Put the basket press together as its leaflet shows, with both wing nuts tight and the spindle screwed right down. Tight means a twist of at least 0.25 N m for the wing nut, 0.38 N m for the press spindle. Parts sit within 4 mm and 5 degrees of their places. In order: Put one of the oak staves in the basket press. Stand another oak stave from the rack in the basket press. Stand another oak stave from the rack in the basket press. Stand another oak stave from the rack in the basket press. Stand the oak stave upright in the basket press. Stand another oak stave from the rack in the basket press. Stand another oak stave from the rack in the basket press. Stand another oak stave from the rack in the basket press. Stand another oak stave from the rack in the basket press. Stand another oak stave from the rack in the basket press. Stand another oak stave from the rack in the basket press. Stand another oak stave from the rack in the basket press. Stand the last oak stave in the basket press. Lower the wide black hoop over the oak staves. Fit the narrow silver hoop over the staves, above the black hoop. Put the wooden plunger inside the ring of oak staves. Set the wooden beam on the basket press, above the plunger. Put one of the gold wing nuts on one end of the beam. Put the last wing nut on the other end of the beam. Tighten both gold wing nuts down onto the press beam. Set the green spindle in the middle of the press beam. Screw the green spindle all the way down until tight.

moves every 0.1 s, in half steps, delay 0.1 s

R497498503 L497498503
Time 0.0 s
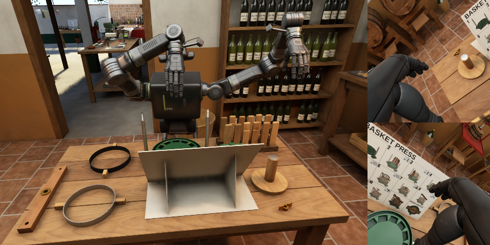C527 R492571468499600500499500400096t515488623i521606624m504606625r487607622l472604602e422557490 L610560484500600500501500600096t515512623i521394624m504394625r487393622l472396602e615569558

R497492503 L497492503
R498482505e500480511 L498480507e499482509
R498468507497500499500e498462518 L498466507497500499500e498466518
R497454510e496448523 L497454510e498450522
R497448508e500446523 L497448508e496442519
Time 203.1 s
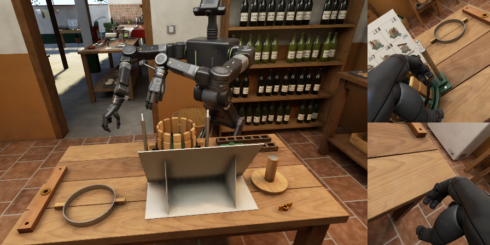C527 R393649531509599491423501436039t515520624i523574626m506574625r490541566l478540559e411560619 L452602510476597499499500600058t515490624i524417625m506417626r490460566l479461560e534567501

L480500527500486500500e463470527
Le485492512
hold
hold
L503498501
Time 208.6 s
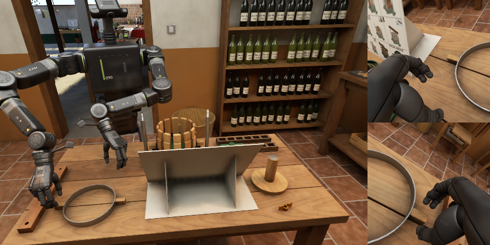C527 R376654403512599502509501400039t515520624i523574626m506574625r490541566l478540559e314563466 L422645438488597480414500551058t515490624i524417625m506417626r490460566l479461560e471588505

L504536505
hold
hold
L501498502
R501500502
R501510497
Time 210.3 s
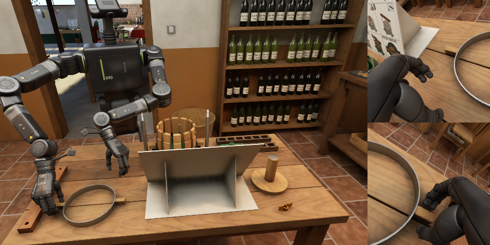C527 R376662401513599501509500400031t515523624i523569625m506570625r490541566l478540559e317568466 L422650438488597479414500551058t515490624i524417625m506417626r490460566l479461560e470591507

Rt500503500i500496500m500495500
Rt500503500i500495500m500495500
Rt500503500m500495500
Rt500503500i500496500m500495500
Rt500503500i500495500m500495500
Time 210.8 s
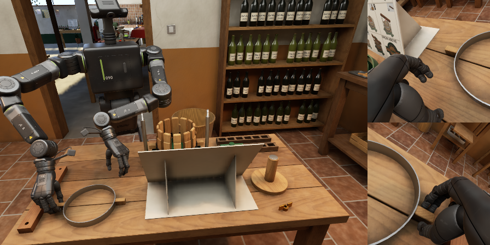C527 R376662401513599501509500400020t515527624i523563625m506562625r490541566l478540559e317568466 L422650438488597479414500551058t515490624i524417625m506417626r490460566l479461560e470591507

Rt500504500m500495500
Rt500504500i500495500m500495500
Rt500501500i500499500m500499499
Rt501517495i499492497m499492496r500500498l501500499
R502498506t504534485i497484493m499484491r500500497l501500497
R501496513500492500500t506543476i496478489m499479487
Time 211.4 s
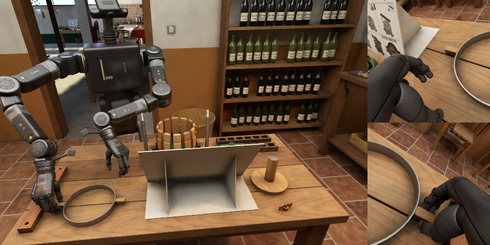C527 R376662401513599501509500400013t515530624i523559625m506559625r490541565l479540559e317569466 L422650438488597479414500551058t515490624i524417625m506417626r490460566l479461560e470591507

R500494522500484500500t506542477r500500497l501500498
R499492526500478500500t505542477i496477489m498478488r500500497l500500498
R499494526500478500500l500500498
R499494526500478500500m499480489r500500497l500500498
R499496526500478500500
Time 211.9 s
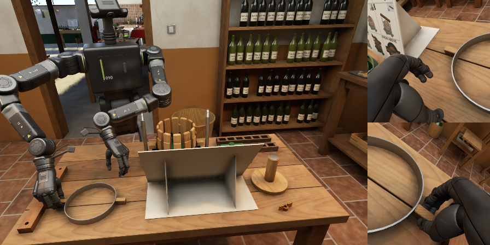C527 R376661406512599503524500403011t519532624i522559625m507556624r491540561l479540555e313567467 L422650438488597479414500551058t515490624i524417625m506417626r490460566l479461560e470591507

R499494526500476500500t500542477m498482490r499500497l500501498
R499496526500478500500t499533485i499481492m498487493r500500498
R501498519500486500500t498512497i500493498m500496498r500500501l501500500e490498506
Rt499500500i499500500m502501500l500499501
Rt499499500i498501500m501502500
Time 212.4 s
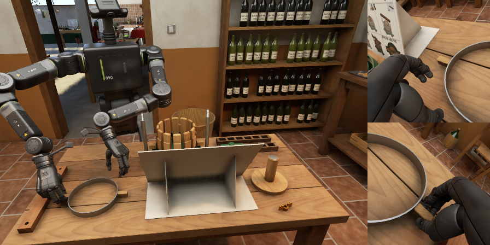C527 R376661411512599505539500408013t521530624i523560626m506555624r490540559l479540553e310566469 L422650438488597479414500551058t515490624i524417625m506417626r490460566l479461560e470590507

Rt499499499i499502500m501502500l500500501
Rt500499500i500502500m500503500
Rt499496500i500505500m500508500r500500501l500500501
Rt496491500i501511500m500514501r500500502l500499502
Rt496491500i501511500m500514501l500499504
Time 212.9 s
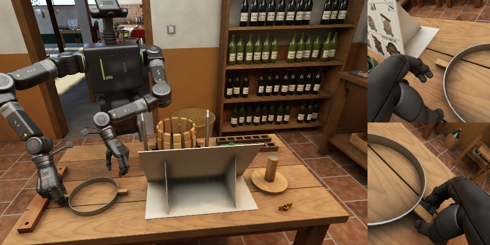C527 R376661411512599505539500408023t520526624i522565626m507562624r490540560l478540554e310566469 L422650438488597479414500551058t515490624i524417625m506417626r490460566l479461560e470590507

Rt496495500i501507500r500500502
Ri501503500r500500502
Rr500500502l501500502
R501496502r500500502
R503488501500498500500t499499500i500502500m499502500r500500502
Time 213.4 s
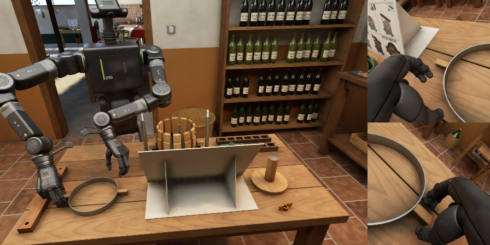C527 R376661411512599505539500408040t516519624i523574626m507574625r490540564l479539559e310566469 L422650438488597479414500551058t515490624i524417625m506417626r490460566l479461560e470590507

R506470493501490497500t499493500i500507500m499508500e506478493
R511452483503480497500t500491500i500509500m500509500e510460492
R514452475502478495500t500493500e519458488
R517460472502482495500e523478487
R518468469503484497500
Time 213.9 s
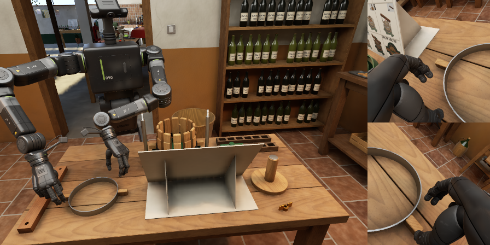C527 R378652406514599509551500414058t515511624i523583626m507583626r491540565l479539560e313558467 L422650438488597479414500551058t515490624i524417625m506417626r490460566l479461560e470591507

R524472467503480497500
R533484457503474497500
R543496449504470494500
R541516456504472494500
R530530471504478494500
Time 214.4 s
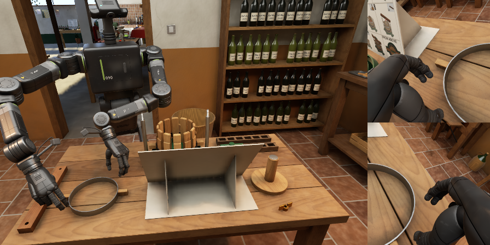C527 R387650395515598516569501427058t515510624i523584626m507583626r491540565l479539560e323573464 L422650438488597480414500551058t515490624i524417625m506417626r490460566l479461560e470591507

R515522488501488497500
R504506499
hold
hold
R501514502 L503514501e494516507
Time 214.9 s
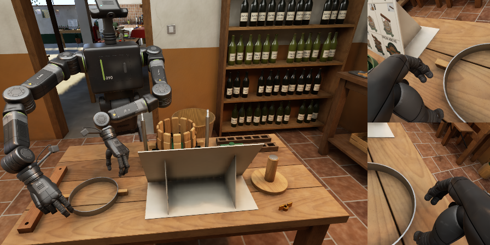C527 R388653393516597518572501431058t515510624i523584626m507583626r491540565l479539560e329578464 L422650439488597479414500551058t515490624i524417625m506417626r490460566l479461560e470591507

R501532502497500499500 L503530501500498500500e488532513
R499540503 L501538504e483534513
R499532503 L499534503e487522509
R501518504 L501530502
L501528504
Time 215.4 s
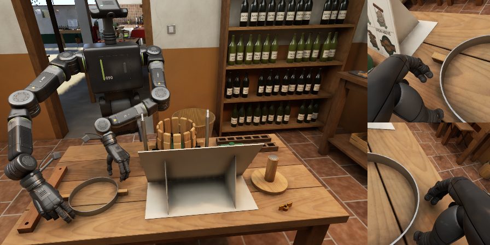C527 R388662393516597517573500431058t515510624i523584626m507583626r491540565l479539560e332584465 L422659438489597480413500550058t515490624i524417625m506417626r490460566l479461560e467597509

L501516504
hold
hold
R505496509 L496498495
R510498515 L491498488500498500500
R514498518 L488498485
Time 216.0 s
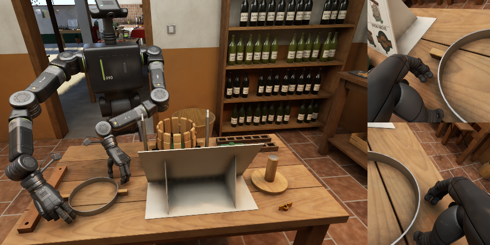C527 R389662394516597517573500431058t515510624i523584626m507583626r491540565l479539560e331583465 L422662438489597479413500550058t515490624i524417625m506417626r490460566l479461560e465598509

R514498518 L488498485
R514496518 L488498485
R514496518503500501500 L491498487
R515498516i501499500 L492496490499500503500
R513496512502500499500t504499500 L493494494t506500501
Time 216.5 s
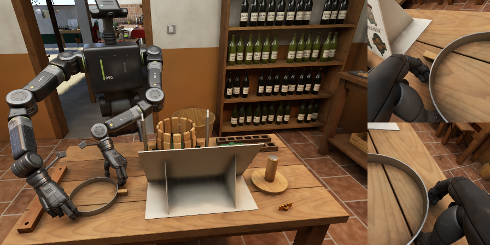C527 R391662397516597517572500430059t511511624i522585626m507583626r491540565l479539560e329582465 L420662434489597480413500549059t510490624i522416625m506417626r490460566l479461560e460597508

R512480510t506499501 L493480494t508499501
R511462511t507500501i503498500 L492462495t509499501i503501501
R511450513t508500501e486464492 L492446497t510499501
R510448515t507500500i503500500m500499500 L495442498t511499501
R511450517t505506500i502497500m500497499l500500499 L495446498t509500500i502500500m500501500e506472487
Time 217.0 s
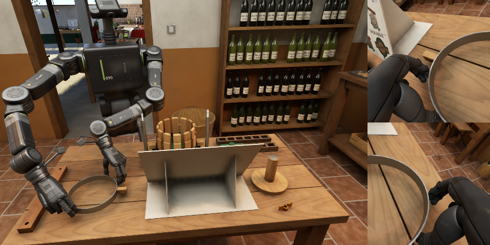C527 R391655397516597516571500430059t511510625i522585625m507583626r491540565l479539560e325575464 L419655434489597480413500549059t510490624i522415626m506417626r490460566l479461560e462594507

R512458515t505512499i502494500m500494499r500500497l500500497 L495452498t506495500i501502500m500503500r500500499l500500499
R512474515t505513499i502492500m500494499 L493468498t506489499i501505500m500506499r500500497l501500497
Rt505508500i502492500m500498500r500500497l501500497 L494482496t505487500i501507500m500506499
Rt505504500i502492500m500502500r500500497l501501497 Lt505492500i501505500m500502499r500500497l501499497
Rt505501500i502493500 Lt506497500i502505500m500499500r500500497l501500497
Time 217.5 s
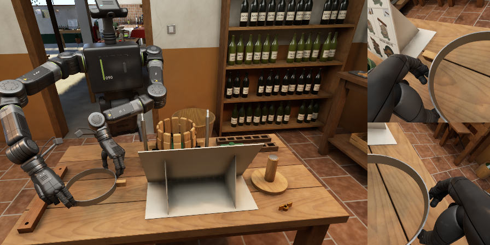C527 R391648397516597516571500430052t510515624i521587625m507578625r491540562l479539556e323571464 L419649434489597480413500549052t509486624i522414626m506423625r490460563l479461557e464591506

R514492514t505499500i502494500m500503500r499501498 L497490499t507500500i502503500m500497500l500500498
R528474523i502495500l499501500 L511470511t507501501m500497501r499499498l500499498
R545450534t505499501m500502501r499501501l500500501 L526446522t507501501i502502500l500499500
R559432542502496499500r500500502l500500502 L539428528498500501500m500498500r500499500
R566424543502494499500i503497500r500500503 L545422528t507501500r500500502l500500502
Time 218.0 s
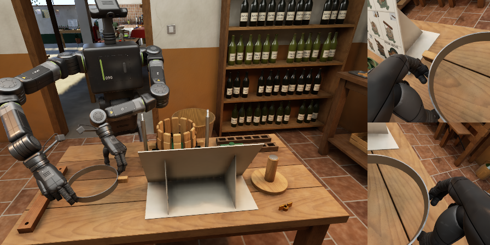C527 R395642400516597516571500430057t510512624i521585625m507582625r490541560l479540555e322565463 L423642437489597480413500548056t508488624i521414625m506419625r490459560l479460554e472589507

R570420542502492499500l500500502e516446492 L547420527498498501500e556466502
R572420541502492499500t505500500e522446491 L547418527499496503500m500499500r500500502l500501502e555464503
R573422538502490499500m500501500r500500501e527452492 L547416527499494503500t507501501e551460504
R575422540502490499500e531458492 L549414528498494501500i503501500r500500501l500500502e553440503
R577422539504490499500r500500501l501499501e538460492 L549420528498496501500r500500501e555414503
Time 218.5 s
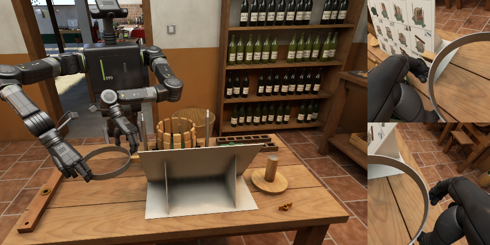C527 R410623407515597517574500433057t509512624i521585625m507583626r490541563l478540557e327552462 L437623445490597480410500544058t508489624i521414625m506418625r490459563l479461557e487580508

R581422537504490499500 L551422526498496501500t507499500e556398506
R583426539502490499500 L552426525501494502500t507495500i502504500m500502500r500500499l501500499e549394511
R584430540502492499500 L556426523501494502500r500500497l501500498e549394522
R587434542502492499500 L563430525499494503500t507497501i503504500e552396534
R589440541502490499500 L567434528498496501500t507498501i503503500l500500498e553422542
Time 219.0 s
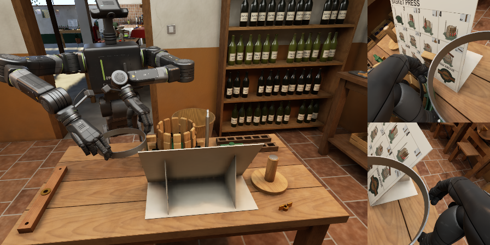C527 R428605413514597518578501437058t508512624i521585625m507583625r490541564l479539558e338542460 L452606453491598480408500539057t507488623i520413625m506419625r490459562l479460556e502554513

R593448546502490499500 L571440533500496500500t508499501m500499500e555452549
R594450549502490499500r500500501 L572444537500496500500t508500500e553456555
R594454556 L573452540498496501500r500500501l500500501
R591460559501494497500 L575460544i503502500m500499500r500500502e556464573
R587468565 L574470548t507500501l500500502
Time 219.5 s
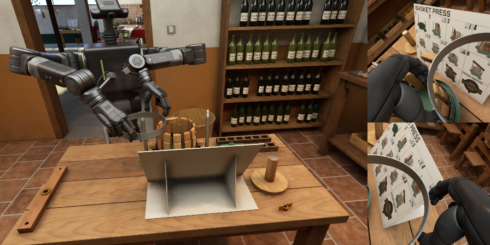C527 R449593422513597519581501441058t509512624i521585625m507583625r490541565l479539558e354537461 L471593463492598479406500535058t508489623i521414625m506419625r490459561l479460556e516543529

R584476568 L573476556r500500502
R581482572e568478515 L570484559
R577488573502498499500e563478519 L566488560t507500501l501500501
R569492572e557482519 L556492556
R555498565e547488516 L542494548
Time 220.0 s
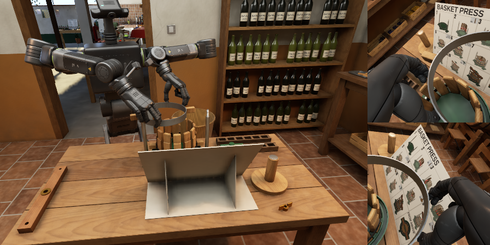C527 R468589437513597520581501442058t509511624i522585625m507583625r490541565l479539558e368531465 L490590478492597479406500535059t509490624i521414625m506418625r490459564l479460558e529543552

R534498545 L522494528t506498500i502503500m500501500
Lt506496500i502504501r500500499l500500499
Lr500500497l500500498
Lt506498501i502503501
L494494496t506499501 B499501500
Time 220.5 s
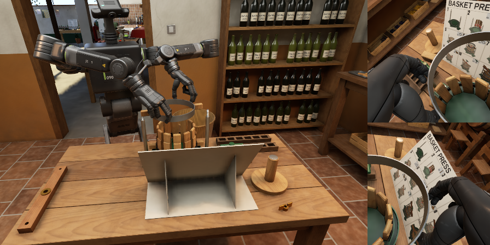C527 R474590442513597520581501442058t509511624i522585625m507583625r490541565l479539558e371530466 L495590483492598479406500535058t509489624i521413625m506419625r490459562l479460556e531544557

Lt506500501m500499500r499500500 B492505499
Lt506497500m500501500 B480513498
Lt506494500i502505500m500502500r500499499l500500499 B471519497
Lt506491500i502507500m500503500r500499498l500499498 B470520497
Lt506493500i502506500r500499497 B480513498
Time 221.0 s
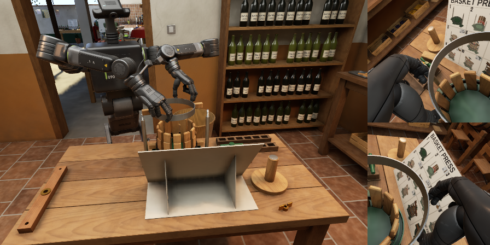C527 R475590451513597520581501441058t509511624i522585625m507583625r490541565l479539558e373529478 L497590492492598479406500535057t509488624i521413626m506420625r490459561l479460555e534544568

Lt506496500i502505500m500500499l501499498
Lt506498500i502504500m500498500l500500499
Lt507499500
Lt507500501i503503500m500498501r500500502l500501501
Ll501501502
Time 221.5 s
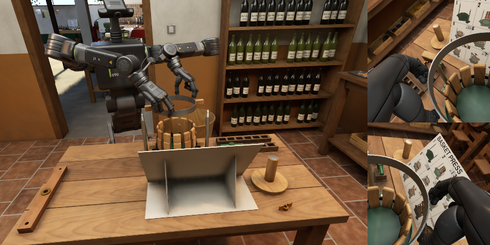C527 R475590453513597520581501441058t509511624i522585625m507583625r490541565l479539558e374530480 L497590494492598480407500536057t509488624i521413625m506420625r490458558l478459553e534544569

Lt506500501m500499500r500501503l501501503
Lr500501503
Lt506499500
Lt506497500i502504500m500501500
Lt506495500m500502500r500499498l500499499
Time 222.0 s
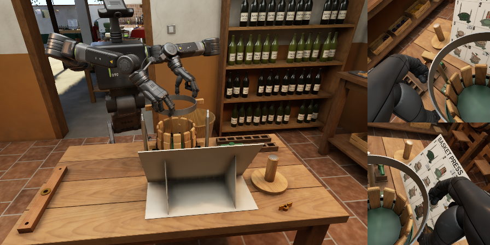C527 R476590455513597519581501441058t509511624i522585625m507583625r490541565l479539558e374530480 L498589496492597479406500535059t509489624i521413625m506418625r490460563l479461556e534544570

R503500514 L492500497t506496500m500501500l500499498
R503522518 L492522501499502503500t506498501
R501550519502500499500 L494548500501504502500t506499501i502503500m500499500
R502570516504500500500 L495564498t506500501r500500501l500500501
R505572513 L495566493500504500500m500499500
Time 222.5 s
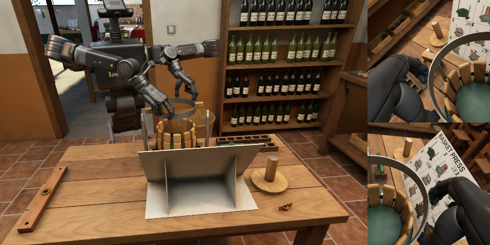C527 R475597456513597520580502440058t509511624i522585625m507583625r490541565l479539558e374534479 L498597497491598481407499536058t509489624i521413625m506419625r490459561l478460555e535548570

R504560511502500499500e515524499 L493556494m500499500r500501502l501501502
R503542514e513514501 L493542494t506498500e500514496
R503518514e509508501 L492520497496502501500t506497500i502504500m500501500
R503504514e504506500 Lt506496500r500499498l500499499
Re506506500 Ll500499498
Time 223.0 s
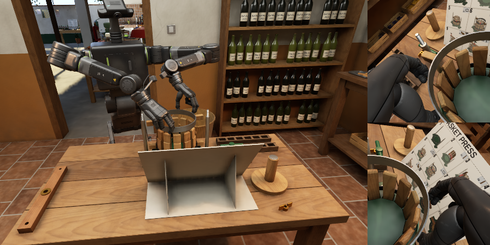C527 R475609456513597520580502440058t509511624i522585625m507583625r490541565l479539558e376538478 L498609496491598481407498537058t509489624i521414625m506419625r490460563l479461557e535552569

Lt506498501i502503501
Lt506499501m500499500
Lr500500501l500500501
L494494496498502501500t506498500
R500498517502506499500 L500496494498510501500t506494500i502505500m500502500
R495500521501514497500 L503498492498516501500t506490500i502507500m500504500r500500497l500500498
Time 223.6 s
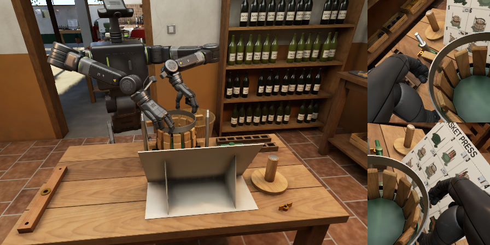C527 R475609456513597520579503439058t509511624i522585625m507583625r490541565l479539558e376537479 L498609496490598481407498538058t509489624i521413626m506419625r490459562l478460556e535552570

R494500524501516497500e504472509 L507500491497520499500t506491500
R494502524501516497500e500482506 L507500491497520499500t506495500i502506500m500501500
R495508521501512497500e501492504 L503506490498516501500t506498500i502505500m500498500r499499498l500499498
R498514518499506498500e503502501 L499512492498512501500t506499500i502504500m500497500r499499499l500499499
R501518515500502500500e503516497 L495516493t506499501r500500501l501500501
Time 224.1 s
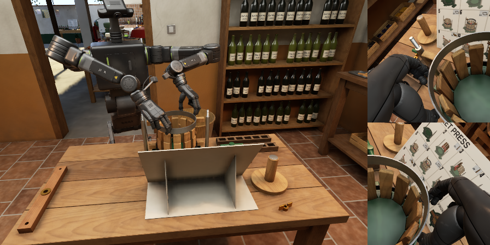C527 R472611458516597518570502429058t509511624i522585625m507583625r490541565l479539558e375533480 L501611495488598483413498550056t509488624i521413625m506421625r490458558l478459553e537554575

R503524514502500499500e506526493 L494520496t506500501i502503500m500498500r500501503l501501502
R504532511e505540490 L492530495r500501503l501501503
R504538509e501548487 L492536495r500501503
R504538511e501546491 L490536497t507497500i502503500m500501500
R506524510e504536494 L492522497t507495500i502504500m500502500r500500499l500500499
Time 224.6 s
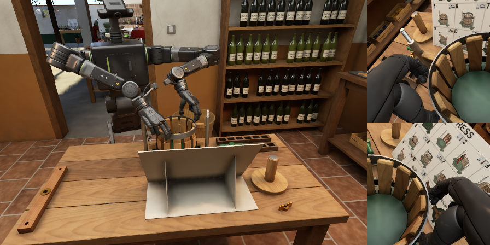C527 R472620458516597518569502428058t510511624i522585625m507583625r490541565l479539558e375542477 L501619495488598483414498551058t508489624i521414625m506419625r490459562l479460556e537557574

L492510497t507494500r500499498l500499498
R504500511 Lt506496500r500499498
Lt506498500i502504500m500499500
Lt506499501i502503500
L492494497t506500501m500498500r500500501l500501501
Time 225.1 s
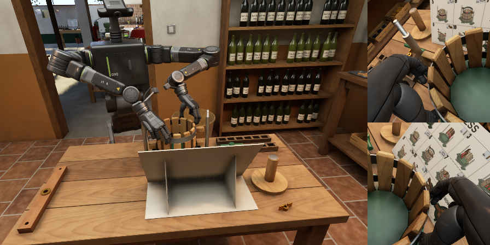C527 R472623458516597518569502428058t510511624i522585625m507583625r490541565l479539558e375544477 L501622495488598483414499551058t509489624i521414625m506419625r490459560l479459554e536557574

R498496505 L497494503i502502500r500501502l500501502
R493494498e485512495 L502496512t506500500
R488494492e480518493 L507496519t506499500i502502500r500500502l501500502
R480492488e477518492 L510492520500502500500t504498500i501502500
R465476488e465496492 L519474516502510499500t501500500m500499500
R447460490t501499500i500501500r500500501l500500501e446476493 L528454513503522497500t500503500i500498500m500496500r500500502l500500502
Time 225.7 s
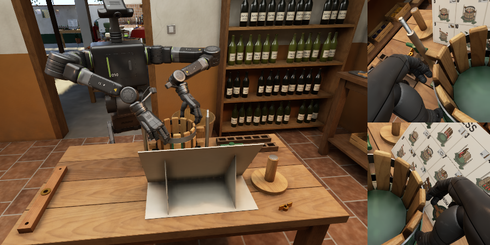C527 R469622456516597519570502428056t514511624i524583625m507583625r490541565l479539558e369546475 L503621498487598482415499553057t515488624i524416625m506418625r490459563l479460557e538557581

R424446491498498501500i500501500 L548450507505530496500t500505500i500497500m500495500r500501503
R407442493496496501500l500500501 L563454502504532494500t500505500r500500502
R402450495497494503500e407464504 L575466495506534493500m500498500r500500502l500501501
R399454494496492506500e412462510 L579472487506536493500m500499500r500500501
R397458495494490507500 L581480477503536492500
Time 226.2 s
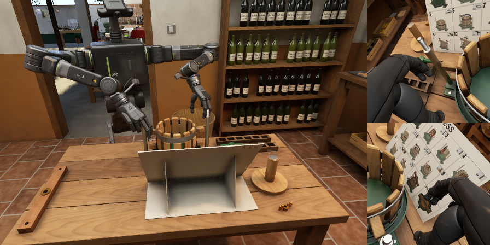C527 R448609454515598516572501430058t515511624i524584625m507583625r490541566l479539559e347537475 L519611498488599491433499574066t515494624i524413625m506413625r490459566l479461559e539554595

R396460497494490507500 L579484472503534492500
R392464499494488507500 L575490467503534492500
R389466500494488507500e401490532 L573496461503536490500
R389468500492490507500e403494537 L571508457503536490500
R389468502492490507500e403498544 L569518456503534490500
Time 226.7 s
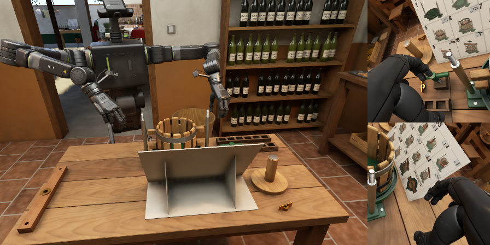C527 R421600453508599511578501437058t515511624i524584625m507583625r490541566l479539559e321533482 L539609490492600497459499591066t515494624i524413625m506413625r490460566l479461559e539554591

R388470505494490507500e405504549 L566528455501534491500
R388472505493490505500 L559536458500534489500
R388472505493490505500 L548540464498532490500
R387470503494490507500 L534538472499526492500
R387468501492488507500 L518522485
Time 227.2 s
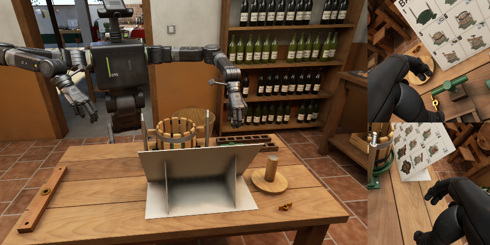C527 R393593453503600504583500444058t515511624i524584625m507583625r490541566l479539559e297538497 L555618479499600500487500599066t515494624i524413625m506413625r490460566l479461559e537558577

R388470498491490505500 L505508496
R389468496495492504500 L501498502499502498500
R390466493497496503500
R391464489499498503500
R394466487
